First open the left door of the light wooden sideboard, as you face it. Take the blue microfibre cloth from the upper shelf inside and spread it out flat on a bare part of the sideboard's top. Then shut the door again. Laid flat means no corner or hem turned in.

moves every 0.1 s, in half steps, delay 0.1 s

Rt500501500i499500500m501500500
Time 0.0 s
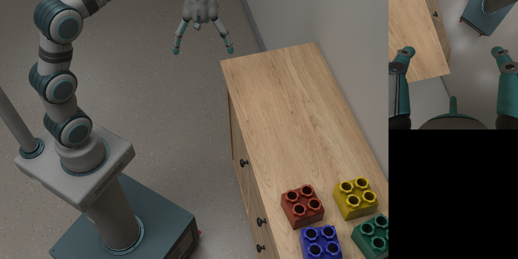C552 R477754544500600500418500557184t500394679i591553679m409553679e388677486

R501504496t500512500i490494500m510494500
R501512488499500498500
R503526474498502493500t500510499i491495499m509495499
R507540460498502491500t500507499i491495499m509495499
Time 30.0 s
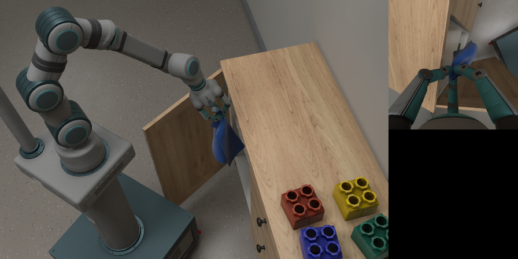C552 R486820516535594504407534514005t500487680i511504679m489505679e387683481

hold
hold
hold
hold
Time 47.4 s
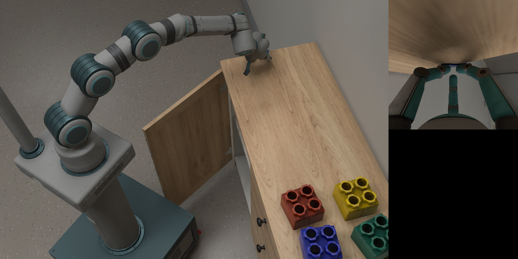C552 R532828606529572564436465569017t500482679i516509679m484509678e431726516

hold
hold
hold
hold
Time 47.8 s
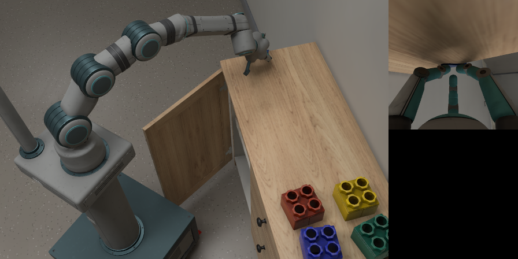C552 R532828606529572564436465569017t500482679i516509679m484509678e431726516

hold
hold
hold
hold
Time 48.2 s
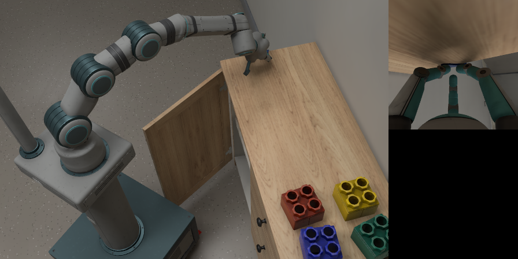C552 R532828606529572564436465569017t500482679i516509679m484509678e431726516

Ri502499500
hold
hold
hold
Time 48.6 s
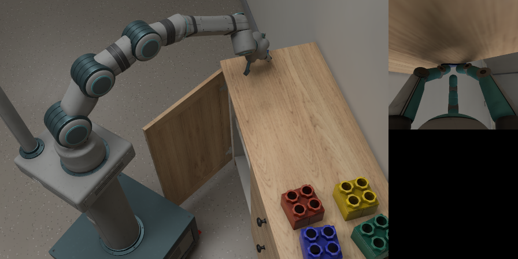C552 R532828606529572564436465569017t500482679i516509679m484509678e431726516

Rt500496501
hold
Ri501499501
Rt500496502
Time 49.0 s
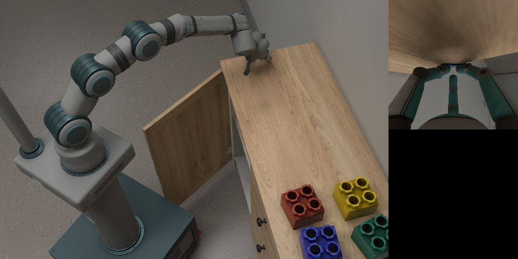C552 R532829606529572564436465569017t500481678i516509679m484509678e431726516

hold
Ri501500500
hold
Ri502500500
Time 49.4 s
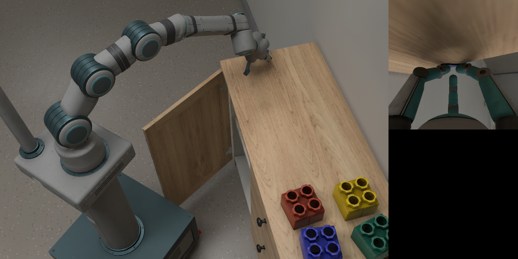C552 R532828606529572564436465569017t500481679i516509679m484509678e431726516

hold
hold
Rt500497502
hold
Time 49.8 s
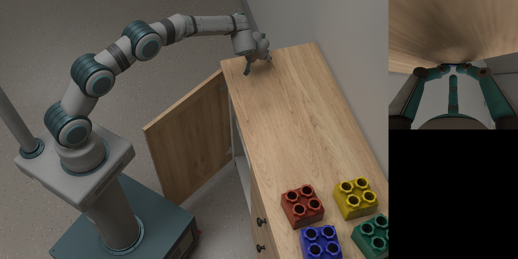C552 R532828606529572564436465569017t500482679i516509679m484509678e431726516

R497508495
R496508491499502502500i501500501
R497508481497506503500
R499508468495510503500t500496502
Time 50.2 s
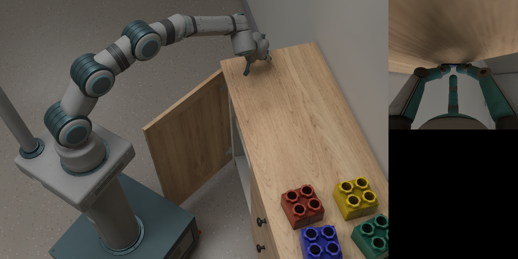C552 R532829604530572563438465570016t500482679i516510679m484509678e431725515

R500508454495512503500
R499508444495514505500t500495502
R502508434493516504500
R506508427493514504500
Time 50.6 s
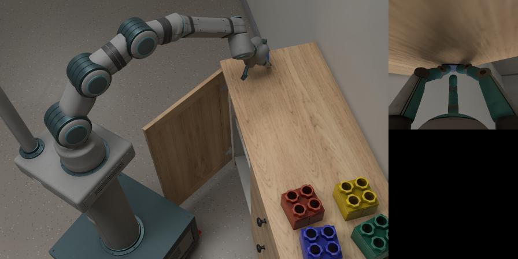C552 R532829593535575557446466577016t500483679i515510679m484509678e429719512

R510508420492512506500t500494502i502498500
R511508416492510506500
R512508414492508506500
R512508412494508507500
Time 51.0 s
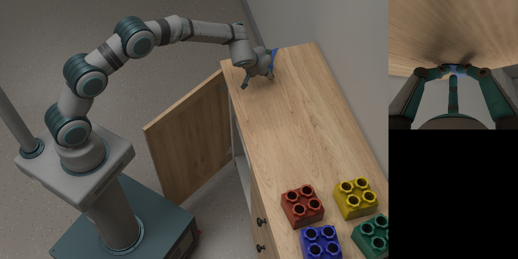C552 R536829573536578550454468583016t500482678i516509679m484509678e429714506

R515508411494508507500i502499501
R514508413492508506500
R514508413492508506500t500494503
R514510413492508506500
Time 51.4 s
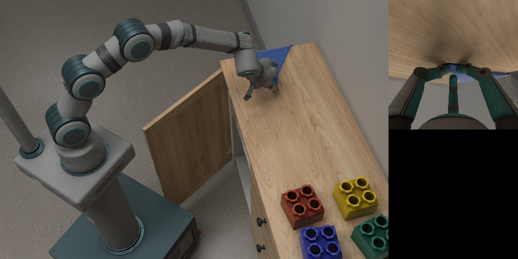C552 R539829557536581546459470586017t500482679i516509679m484509678e430711499

R512510412492506506500
R512510412492506506500
R514510415495508505500
R513510418495508505500
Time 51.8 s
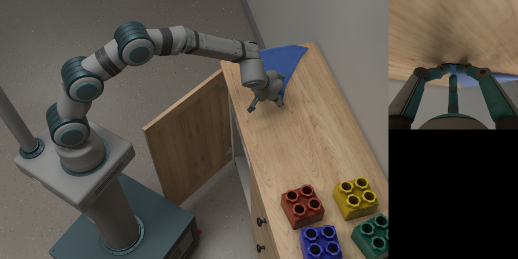C552 R542829539536584541464472589016t500482679i516509679m484509678e431709492

R510510428494506507500
R507510440495504505500
R504510455495504503500i503500500
R502510470
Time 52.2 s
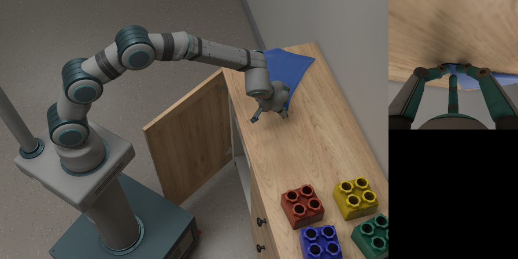C552 R545829526536586537468474591016t500482679i516509679m484509678e432709488

R499510483t500495502
R498510493
hold
hold
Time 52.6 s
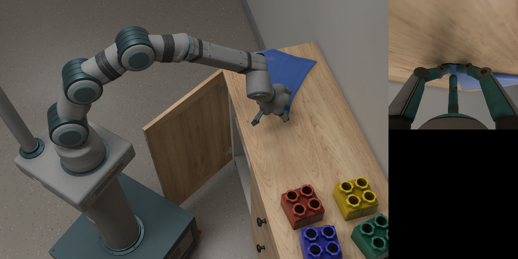C552 R545829524535586536468475591017t500482678i516509678m484509678e432709488

Ri502499501
hold
Ri501499502
R496510499499500502500
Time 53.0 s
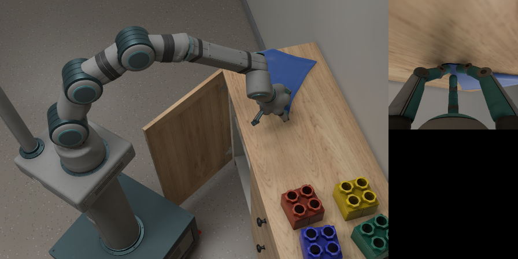C552 R545829524535586536468475591017t500482679i516509679m484509678e432709488

Rt500494503
Ri502500501
hold
hold
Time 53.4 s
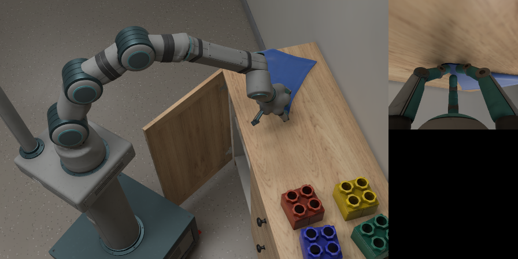C552 R545829524535586536468475591016t500482679i515509679m484509678e432709488

hold
Rt500495502i503501501
R498512493
R502512484
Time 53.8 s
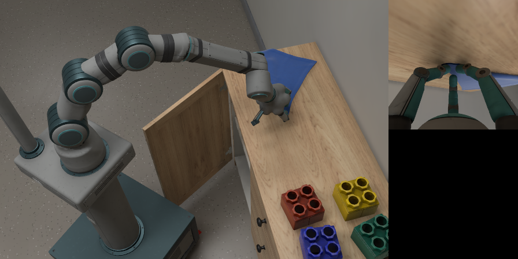C552 R545829524535586536468475591016t500482679i515509679m484509678e432709487

R507510469
R514510450499498502500
R519510433
R525510420499496502500i504499500
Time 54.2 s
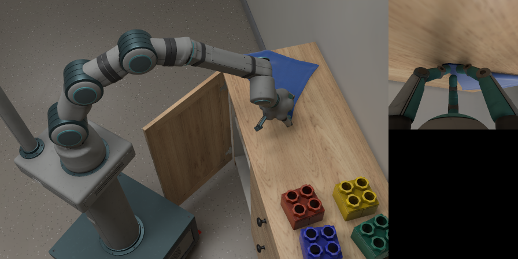C552 R548829514535586537467475591016t500483678i515510679m484509678e434710483

R527512412t500494502
R528512408499496502500i504499501
R528510408t500493503
R528510408500496500500
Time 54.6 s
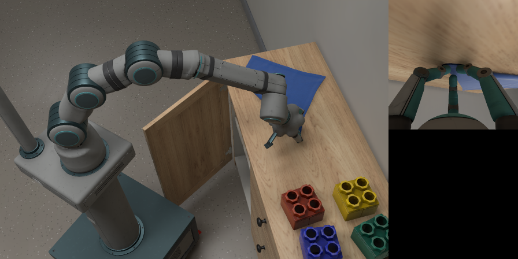C552 R555829495533587538465474590017t500483678i516510678m484509678e440715475

R526512414t500498501i500498499m502499499
R524512424499498502500t500503499i495496497m506496497
R517512438499498502500t500504498i494496496m507496496
R512508458i496497498
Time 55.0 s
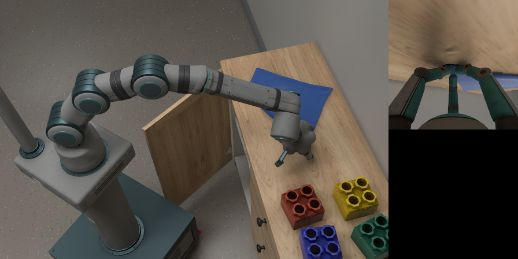C552 R560830479532587539463474589006t500488676i511507676m489506676e444720467

R507500475t500499501m502499499
R503486490i500499501
R504470501496498499500m499501501
R509454513488492497500t500498501i501500501
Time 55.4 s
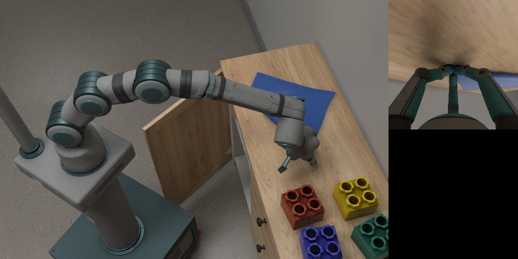C552 R561826476532587537461476589005t500487677i510506676m490506675e444720466

R514452525479486494500t500495502i505503503m494504504
R523464538467480491500
R528478547460474487500
R531482552456472486500
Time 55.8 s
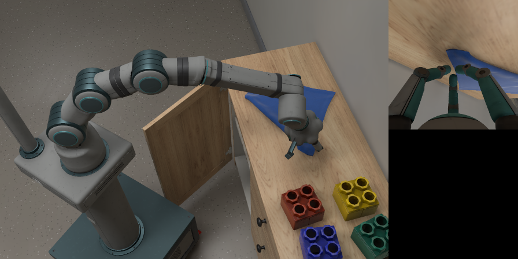C552 R566819483533591523448498585015t500482678i515509679m485509679e443717475

R531482552454472485500m499500500
R533482553454472485500
R531482552454472485500
R531482552456472486500
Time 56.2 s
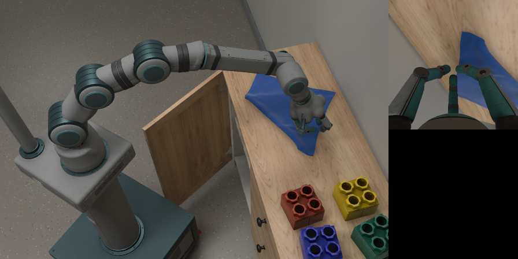C552 R574814495541591497431534564016t500482679i515509679m484509679e442719486

R531482552456472486500
R529486550456472486500
R527486545463476485500
R518492532474482489500
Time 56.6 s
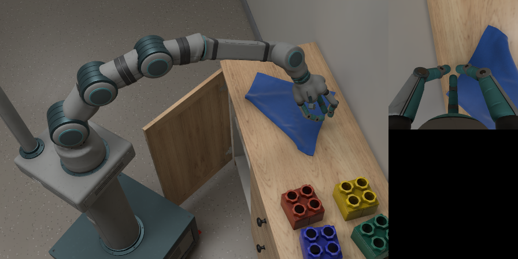C552 R580811503550584481425553539016t500482679i515509679m484509679e442724495

R512494518485490494500
R504498507493496496500
hold
R500502500500500500500
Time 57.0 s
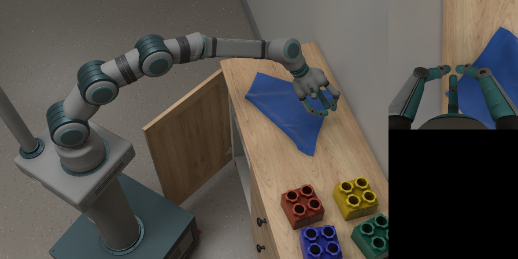C552 R581810506554581478425559531016t500482679i515509679m484509679e442725497

R501500498
hold
Rt500489500i510506500m491505500
Rt500479500i520511500m480511500
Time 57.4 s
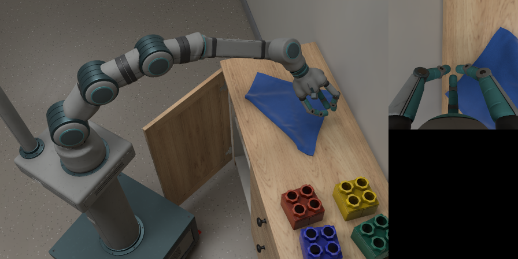C552 R581810506554581478425558531020t500480679i517510679m483510679e442725497

Rt500470500i529517500m471517500
Rt500469500i533519500m467519500
Rt500463500i534520500m466520500
Rt500460500i534520500m466520500
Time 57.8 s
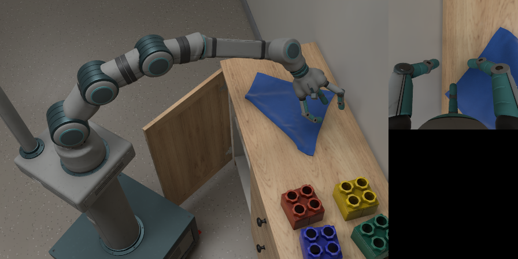C552 R581810506554581478425558531101t500440679i553531679m447530679e442725497

Rt500459500i531518500m469518500
Rt500468500i527515500m473515500
Rt500482499i518510499m483510499
hold
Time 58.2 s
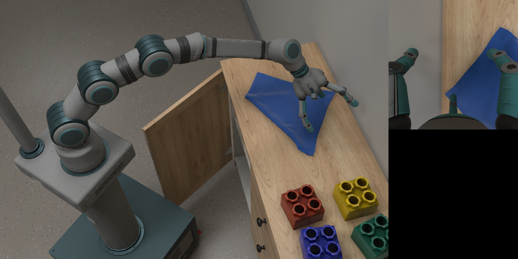C552 R581810506554581478425558531184t500396679i589552679m411551680e442725497

Rt500498499
Rt500499500
hold
R500502500t500507500i493496500m506497500
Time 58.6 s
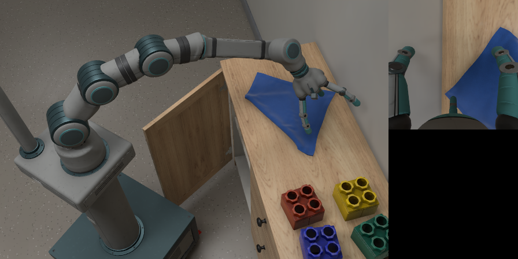C552 R581810506554581478425558531184t500394679i592553679m409553679e442725497

R499506502t500507501i498499501m502499501
R499514502500502500500t500509503i489494504m510494504
R499526504502504501500t500503499i497498499m503498499
R498536506501504502500t500501499i499499499m501499499
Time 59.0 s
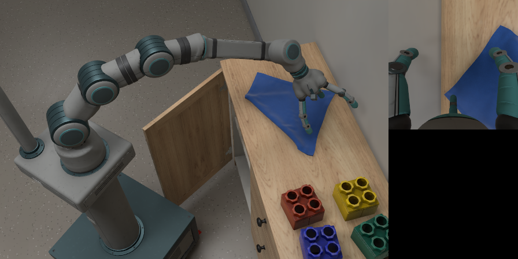C552 R581814506553582477425558533172t500403681i583548682m417548682e442727497

R498536506500504500500i502501497m498501497
R499532504500504500500t500502500i499499499m501499499
R499520502t500509502i487492503m513493503
R500510500t500502500i499500500m501500500
